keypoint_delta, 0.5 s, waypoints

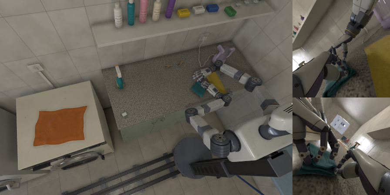R 585 1161 739, -49 83 -26, -73 -56 -39, 44, tips 26 34 125, 20 50 122, 4 136 116, -15 132 110, -34 116 93. L 647 1163 669, -31 83 47, 46 56 -69, 22, tips 25 -35 126, 21 -51 123, 4 -93 126, -12 -94 122, -28 -95 107. Base. Camera 1196, 9 90 42, 100 -10 0

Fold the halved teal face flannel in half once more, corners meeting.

R475501491487490494510507506t499505498i500496498m500500500r500500500l501500501 L475501491492491510505507490t500497499i500504499m500500500r500500500l500500500
